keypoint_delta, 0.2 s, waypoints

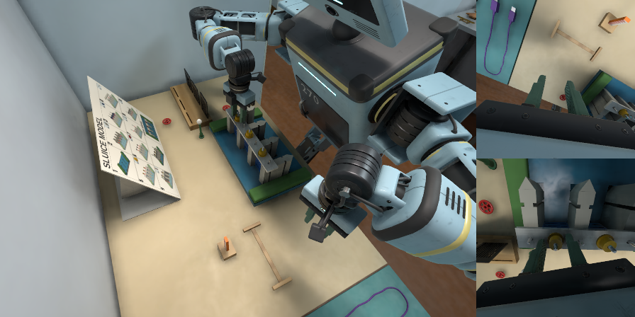R 9 619 674, -1 100 0, 65 0 -76, 36. L 184 525 219, 0 100 1, -66 0 75, 36. Base. Camera 757, 1 79 61, 100 -1 0

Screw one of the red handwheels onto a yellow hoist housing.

R500496500500500500500500500 L500500500 B500500500
